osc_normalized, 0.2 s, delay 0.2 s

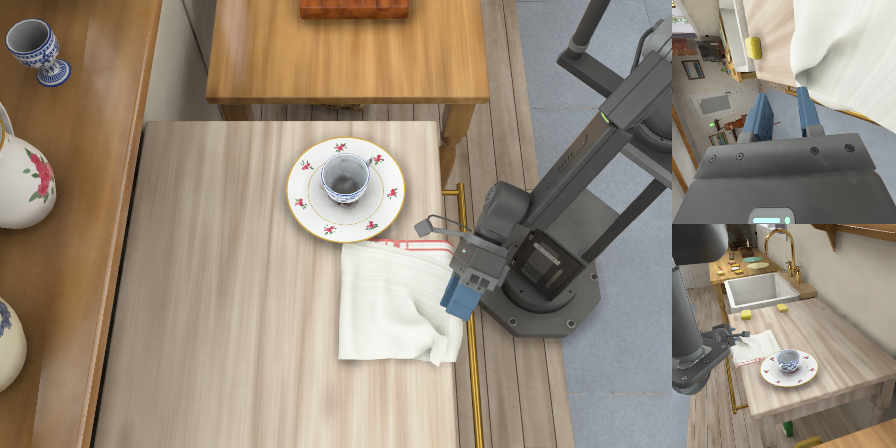R 543 -36 70, 85 28 -46, -32 -42 -85, 32. Camera 862 46 1039, -27 -30 -92, -72 70 -2

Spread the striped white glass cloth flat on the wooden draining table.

[-0.001, -0.050, 0.003, 0.068, -0.044, -0.179, 0.32]
